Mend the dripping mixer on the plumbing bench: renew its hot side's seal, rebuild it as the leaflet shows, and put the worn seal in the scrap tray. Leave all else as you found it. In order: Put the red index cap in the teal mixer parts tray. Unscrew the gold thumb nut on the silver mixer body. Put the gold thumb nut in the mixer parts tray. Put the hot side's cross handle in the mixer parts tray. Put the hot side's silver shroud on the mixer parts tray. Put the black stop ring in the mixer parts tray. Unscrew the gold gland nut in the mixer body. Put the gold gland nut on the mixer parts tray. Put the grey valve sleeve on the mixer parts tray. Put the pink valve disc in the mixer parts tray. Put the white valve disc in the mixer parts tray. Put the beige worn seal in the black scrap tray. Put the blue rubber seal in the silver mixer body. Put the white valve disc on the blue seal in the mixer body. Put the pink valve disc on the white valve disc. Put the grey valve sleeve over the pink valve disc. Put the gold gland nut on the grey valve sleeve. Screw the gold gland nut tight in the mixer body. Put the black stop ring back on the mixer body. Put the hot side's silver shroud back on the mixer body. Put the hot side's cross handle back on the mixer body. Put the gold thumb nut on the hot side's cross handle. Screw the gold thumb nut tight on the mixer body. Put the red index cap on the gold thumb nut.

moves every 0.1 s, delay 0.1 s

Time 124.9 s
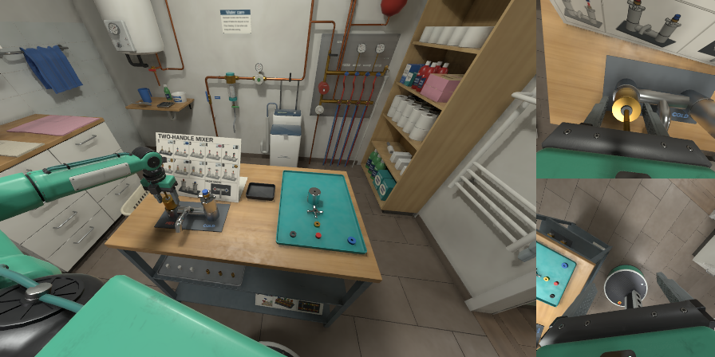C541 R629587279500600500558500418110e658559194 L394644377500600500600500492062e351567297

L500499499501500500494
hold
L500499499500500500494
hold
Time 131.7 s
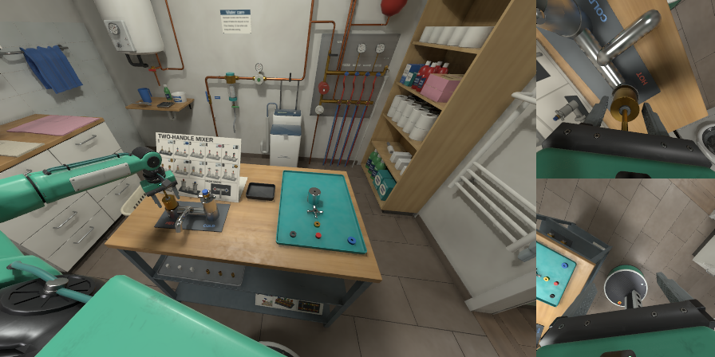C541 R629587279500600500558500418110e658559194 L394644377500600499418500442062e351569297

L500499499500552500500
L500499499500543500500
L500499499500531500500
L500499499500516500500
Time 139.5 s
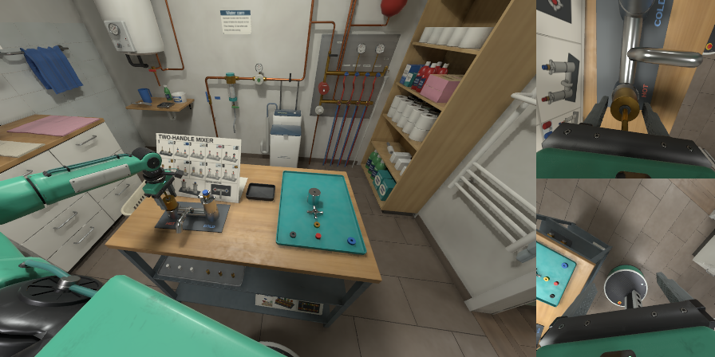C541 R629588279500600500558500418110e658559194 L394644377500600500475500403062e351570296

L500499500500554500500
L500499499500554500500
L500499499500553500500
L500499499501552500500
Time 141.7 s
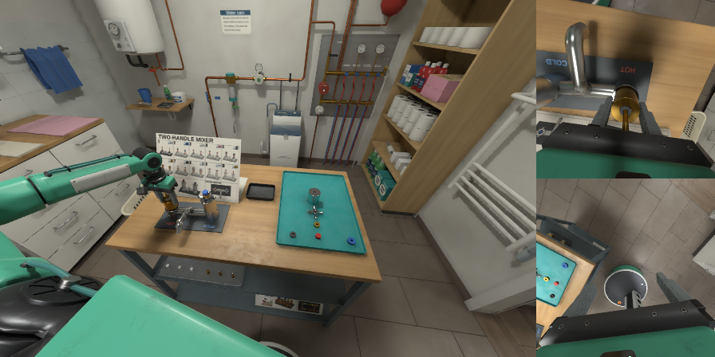C541 R629588279500600500558500418110e658559194 L395644377500600500401500514046e351570297

L499497499500467500500
L498497499500458500500
L498497499500453500500
L498497499500452500500
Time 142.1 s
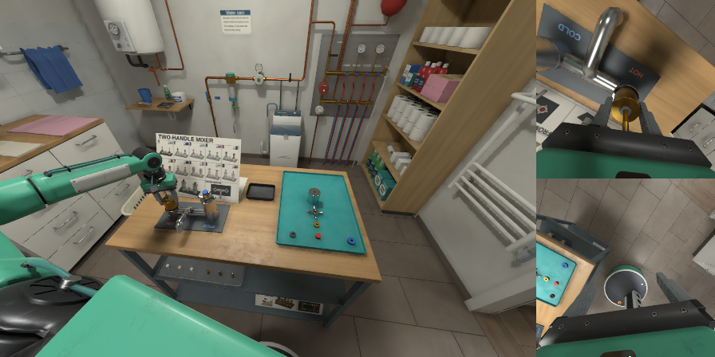C541 R629588279500600500558500418110e657559194 L395644377500600500407500464046e351570296

L498497499500452500500
L498497499500452500500e500497501
L498497499500452500500
L498497499500452500500
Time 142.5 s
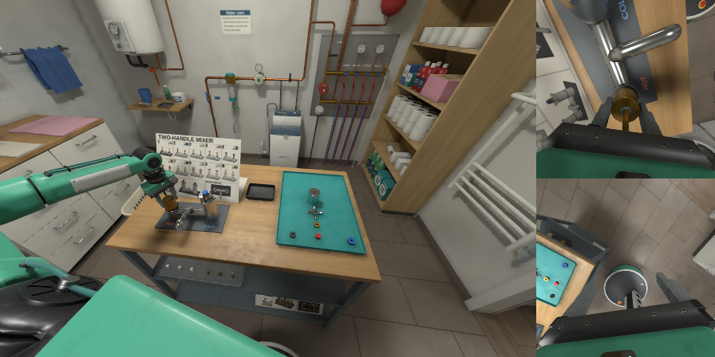C541 R629589279500600500558500418110e657559194 L395645377500600500452500412046e351570296

L498497499500452500500
L498497499500452500500
L498497498500452500500
L498497498500452500500
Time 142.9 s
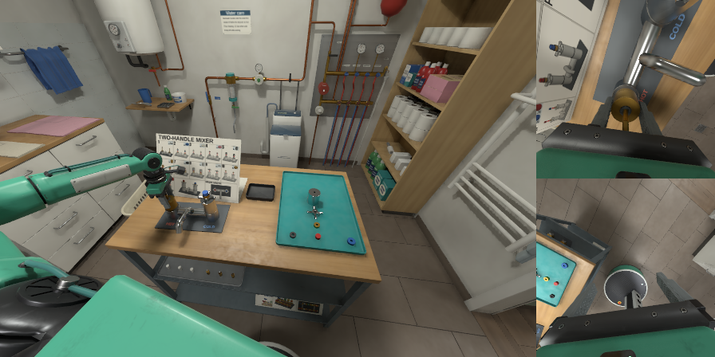C541 R629589279500600500558500418110e657559193 L394645377500600500519500402046e351570297

L498497498500452500500
L498497498500453500500
L498497498500453500500
L498497498500452500500
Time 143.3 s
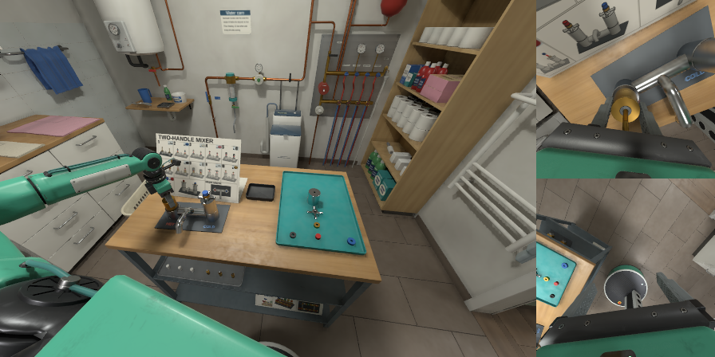C541 R629589279500600500558500418110e657559193 L394645377500600500578500437046e351570296

L498497498500452500500
L498497498500452500500
L498497498500452500500
L498496498500452500500
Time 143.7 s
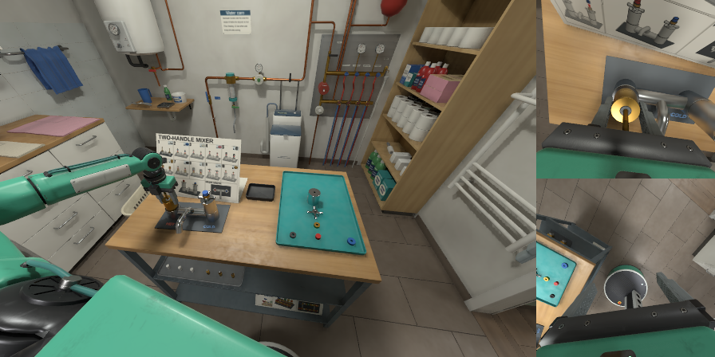C541 R629589279500600500558500418110e657559193 L394645377500600500600500502046e351570296

L499496498500452500500
L499496498500452500500
L499496498500452500500
L499496498500452500500
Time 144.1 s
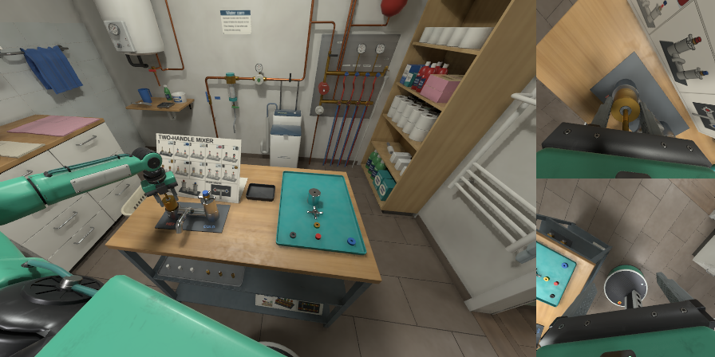C541 R629589279500600500558500418110e658559193 L395645377500600500575500566046e351570296

L499496498500453500500
L499496498500453500500
L499496498500452500500
L499496498500452500500
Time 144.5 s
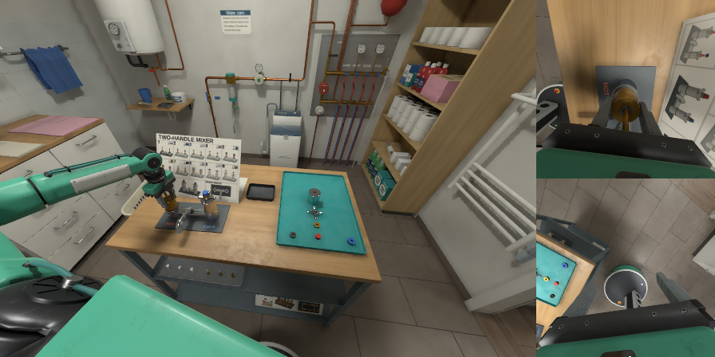C541 R629589279500600500558500418110e658559193 L395645377500600500516500599046e351570296

L499496498500452500500
L499496498500454500500
L499496498500462500500
L499496498500472500500
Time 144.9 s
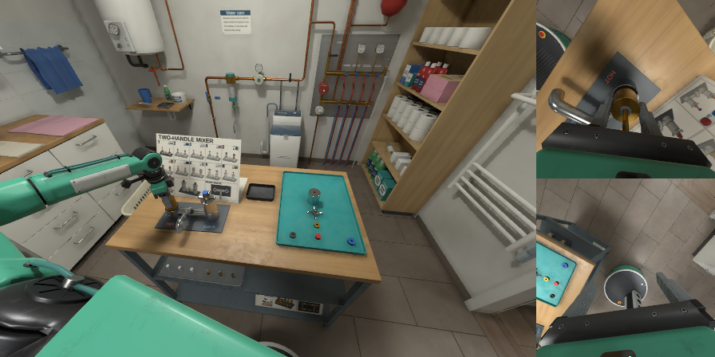C541 R629589279500600500558500418110e658559193 L394645377500600500451500587046e351570296

L499496498500484500500
hold
hold
L499497499500500500516
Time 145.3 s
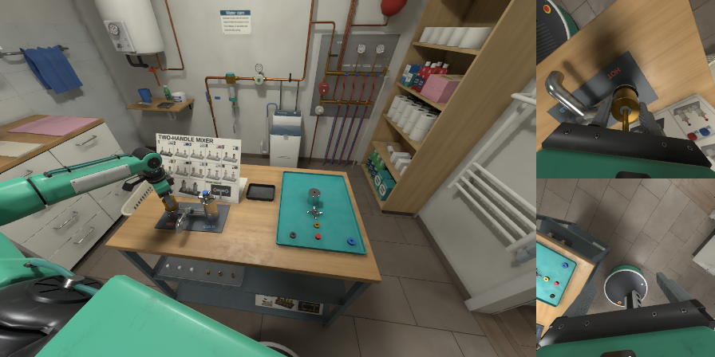C541 R629589279500600500558500418110e658559193 L395645377500600500435500576046e351570296

L499498499500502500500
L500499499500511500500
L500500499500522500500
L500500499500537500500
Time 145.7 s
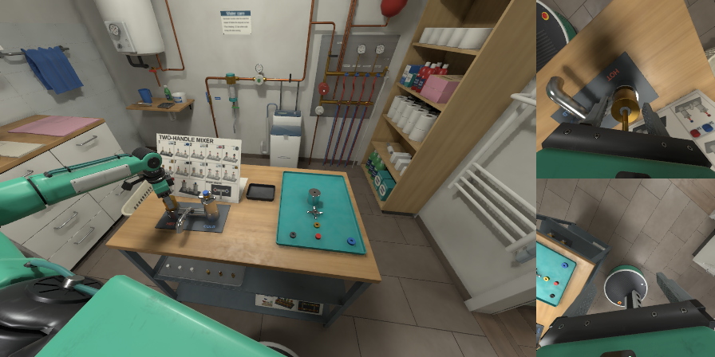C541 R629589279500600500558500418110e658559194 L394644377500600500444500583062e351570297

L500499499500548500500
L500499499500552500500
L500499499500553500500
L500499499500554500500
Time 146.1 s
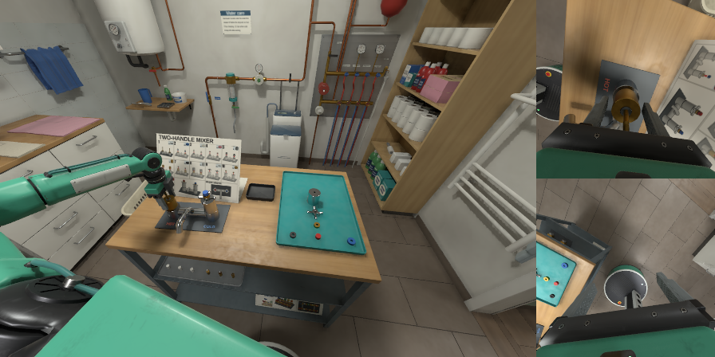C541 R629589279500600500558500418110e658559194 L394645377499600500510500599062e351570296

L500499499500554500500
L500499499500554500500
L500499499500554500500
L500499499500553500500
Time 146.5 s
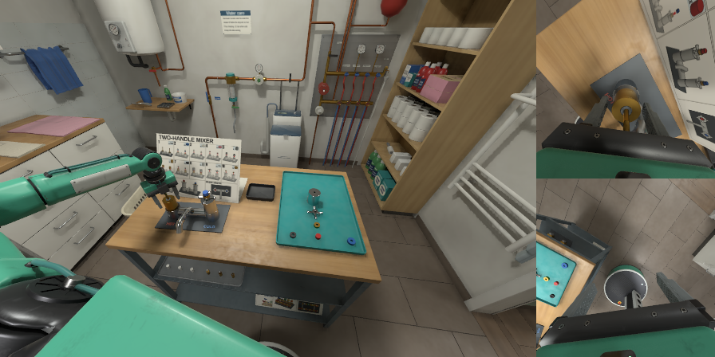C541 R629589279500600500558500418110e658559194 L394645377500600500579500562062e351571296

L499499499500553500500
L500499498500554500500
L500499498500554500500
L500499499500553500500
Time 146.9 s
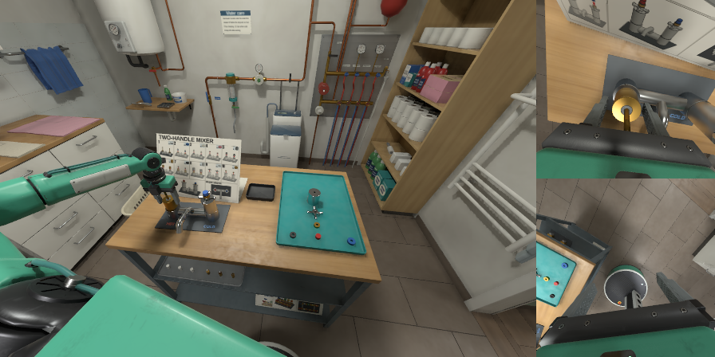C541 R629589279500600500558500418110e658559194 L394645377500600500599500487062e351570296

L500499499500553501500
L500499499500554501500
L500499499500554500500
L500499499500554500500
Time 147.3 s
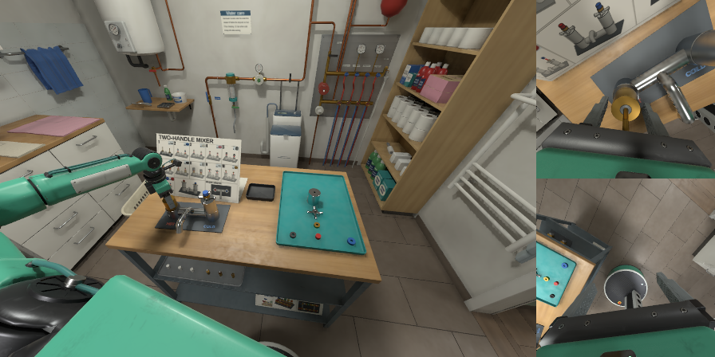C541 R629589279500600500558500418110e658559194 L394645377500600500560500420062e351571296

L500499499500554500500
L500499499500553500500
L500499499500553500500
L500499499500554500500
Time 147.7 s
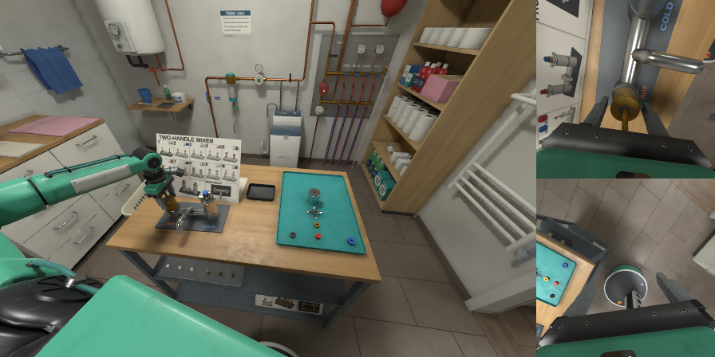C541 R629589279500600500558500418110e658559194 L394645377500600500485500401062e351571297

L500499499500554500500
L500499499500554500500
L500499500500553500500
L500499500500553500500
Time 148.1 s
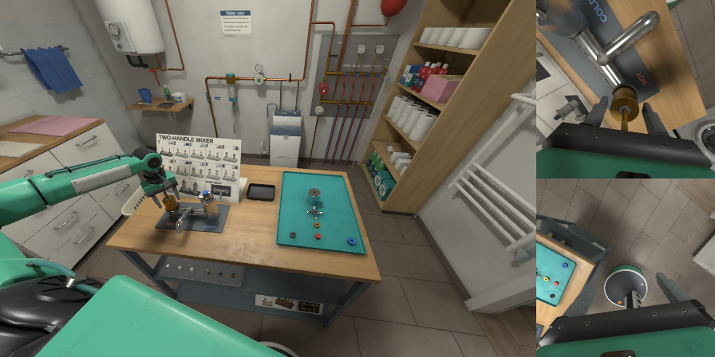C541 R629589279500600500558500418110e658559194 L394645377500600499418499442062e351571297

L500499499500552499500
L500499498500543499500
L500499499501531500500
L500499499501517500500
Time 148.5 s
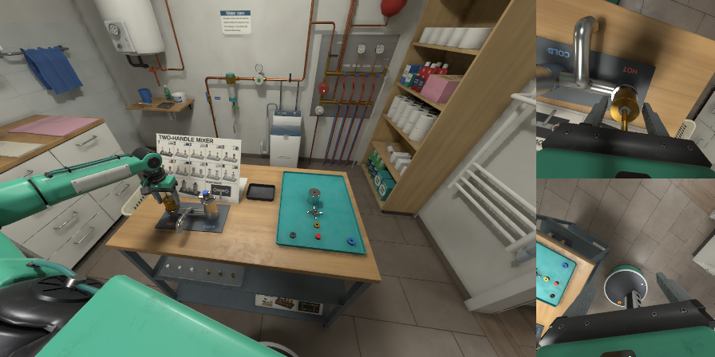C541 R629589279500600500558500418110e658559194 L394645377500600499400500507062e351571297

hold
hold
L500499499500499500493
hold
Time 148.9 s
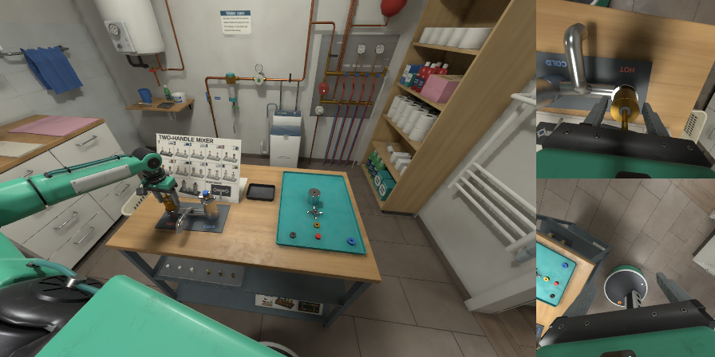C541 R629589279500600500558500418110e658559194 L394645377500600500401500517062e351571296

L500499499500500500493
hold
L500499499500500500493
hold
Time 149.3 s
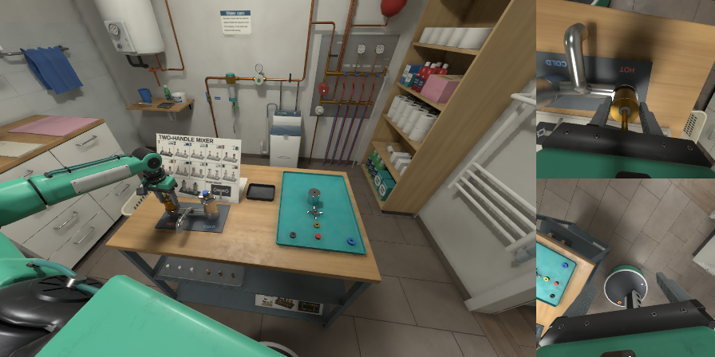C541 R629589279500600500558500418110e658559194 L395645377500600500401500516046e351571296

L499499499500500500493
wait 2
L499497499
L499496499500498500500
L499496499500490500500
L499496499500480500500
L499496499500467500500
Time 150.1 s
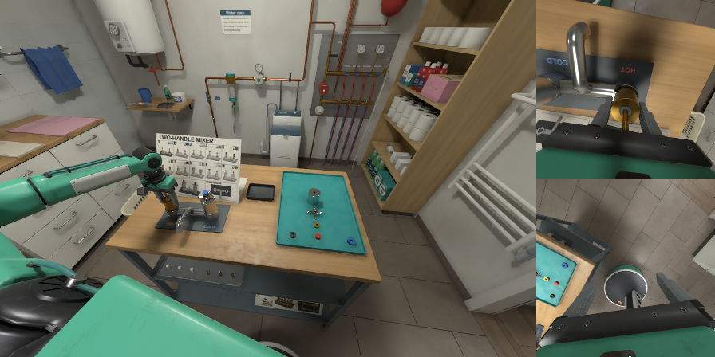C541 R629589279500600500558500418110e658559194 L395645377500600500401500511046e351571296

L499496499500458500500
L499496499500453500500
L498496499500452500500
L498496499500452500500
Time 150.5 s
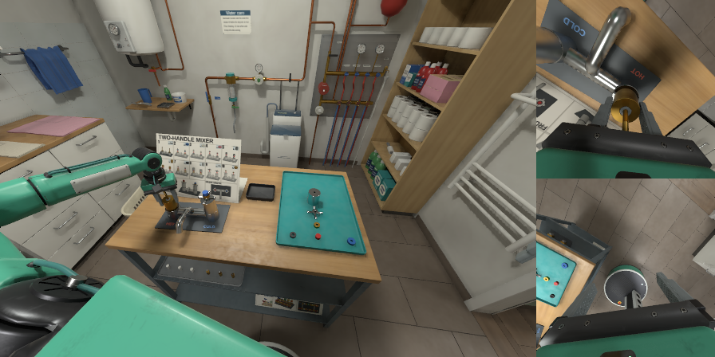C541 R629589279500600500558500418110e658559194 L395645377500600500410500456046e351571296

L498496499500452500500
L498496499500452500500
L498496499500453500500
L498496499500453500500
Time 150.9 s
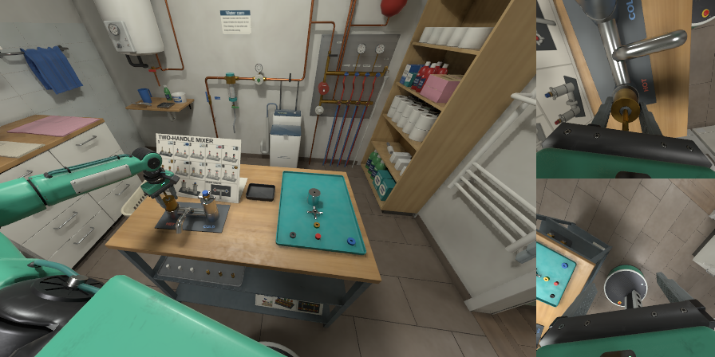C541 R629589279500600500558500418110e657559193 L395645377500600500460500408046e351571296

L498496499500452500500e501498502
L498496499500452500500
L498496498500452500500
L498496498500452500500
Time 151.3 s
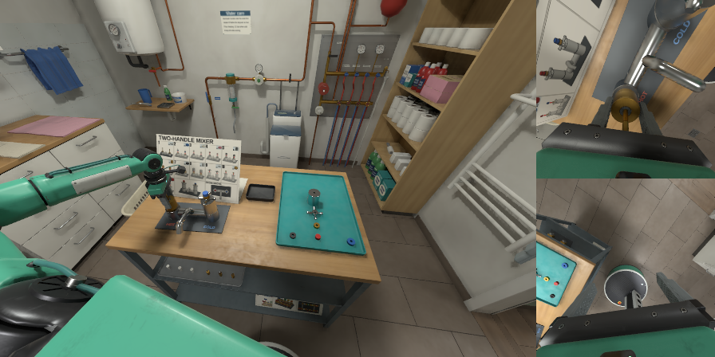C541 R629590279500600500558500418110e657559193 L395646377500600500528500404046e351571296

L498496498500452500500
L498496498500452500500
L498496498500452500500
L498496498500452500500
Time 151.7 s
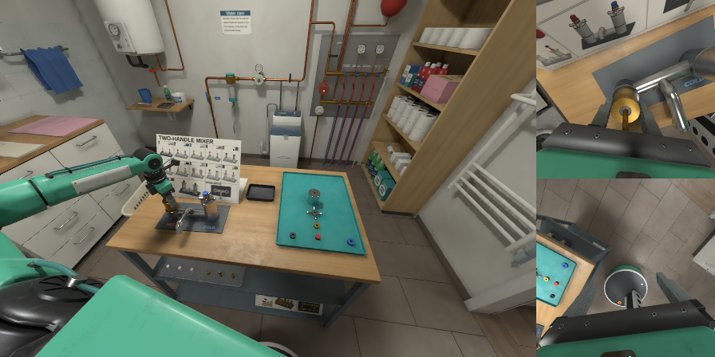C541 R629590279500600500558500418110e657559193 L395645377500600500583500444046e351571296

L498496498500452500500
L498496498500453500500
L498496498500453500500
L498496498500452500500
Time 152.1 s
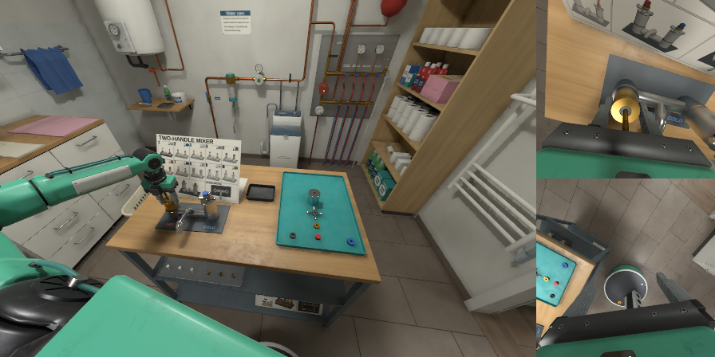C541 R629590279500600500558500418110e657559193 L394645377500600500599500511046e351571296

L499496497500452500500
L499496498500452500500
L499496498500452500500
L499496498500452500500
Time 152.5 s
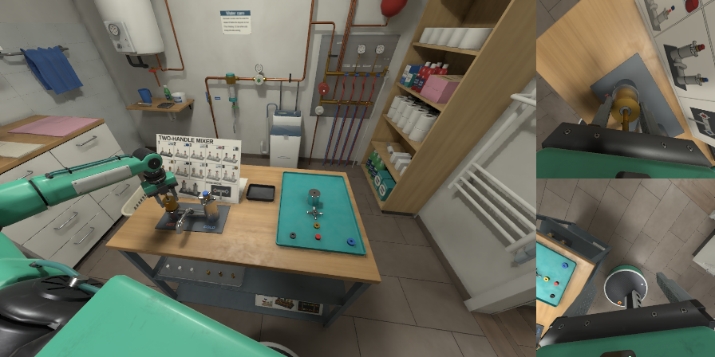C541 R629590279500600500558500418110e658559193 L394645377500600500569500572046e351572296

L499496498500452500500
L499496498500453500500
L499496498500453500500
L499496498500452500500
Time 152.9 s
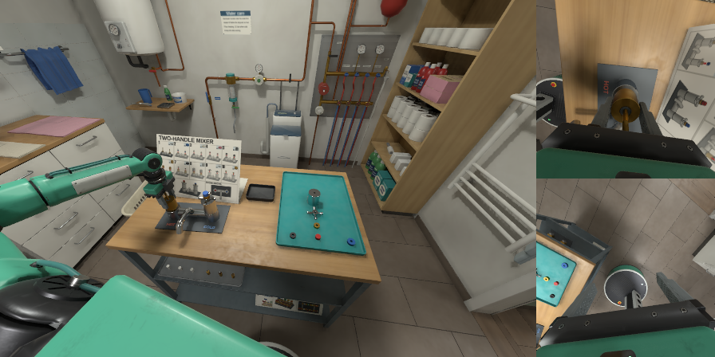C541 R629590279500600500558500418110e658559193 L394645377500600500507500600046e351572296

L500496498500453500500
L500496499500462500500
L499496499500473500500
L499496499500485500500
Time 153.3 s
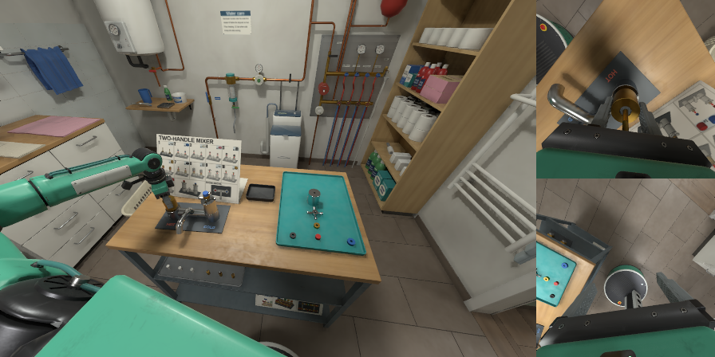C541 R629590279500600500558500418110e658559193 L395645377500600500446500584046e351572296

hold
hold
L499497499500499500516
L499497499500501500500
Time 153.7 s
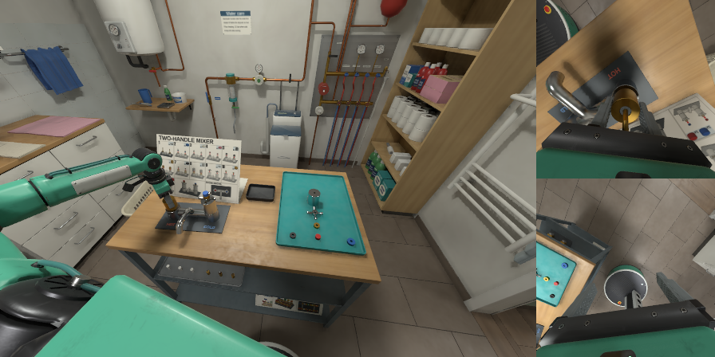C541 R629590279500600500558500418110e658559193 L394645377500600500435500576046e351572296

L499498499500511500500
L501500499500523500500
L501501499500537500500
L500500499500548500500
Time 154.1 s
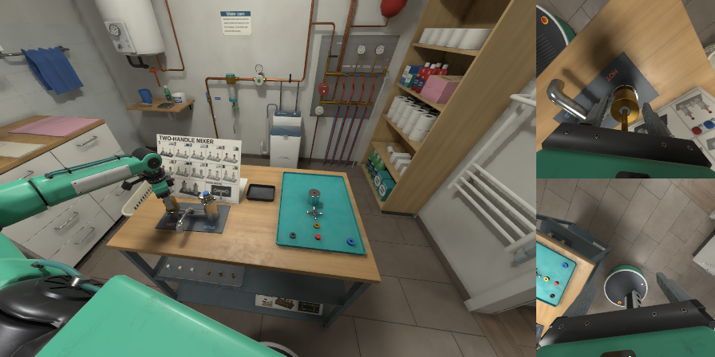C541 R629590279500600500558500418110e658559194 L394645377500600500448500586062e351572296

L500499498500553500500
L500499498500553500500
L500499499500553500500
L500499499500554500500
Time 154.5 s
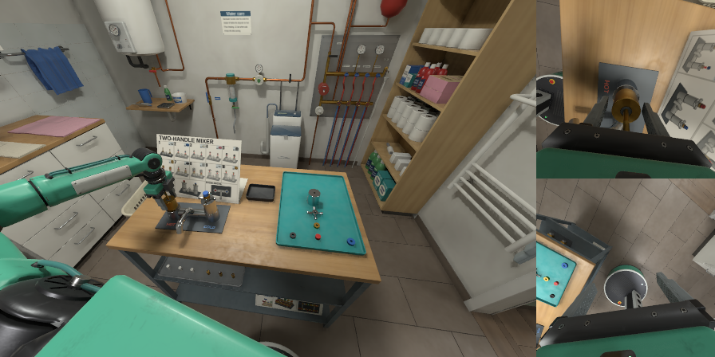C541 R629590279500600500558500418110e658559194 L394645377500600500520500598062e351572296

L500499499500554500500
L500499499500554500500
L500499499500554500500
L500499499500553500500
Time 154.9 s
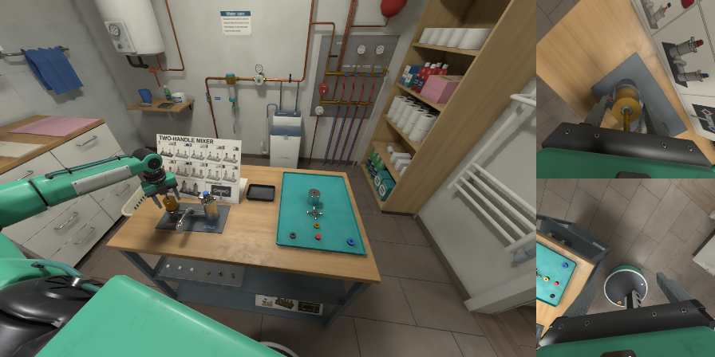C541 R629590279500600500558500418110e658559194 L394645377500600500584500554062e351572296

L500499499500553500500
L500499499500554500500
L500499499500554500500
L500499499500553500500
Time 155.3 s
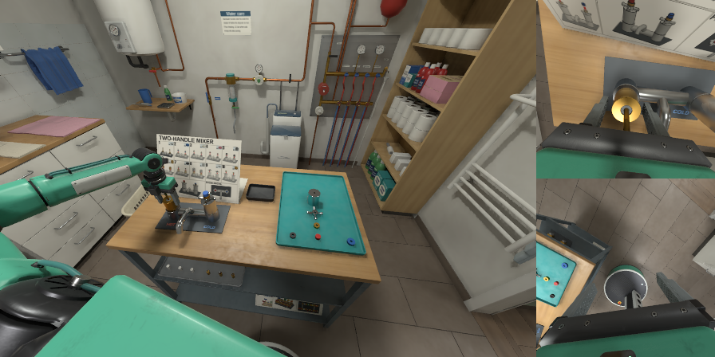C541 R629590279500600500558500418110e658559194 L394645377500600500597500477062e351572296

L500499499500553500500
L500499499500554500500
L500499499500554500500
L500499499500554500500
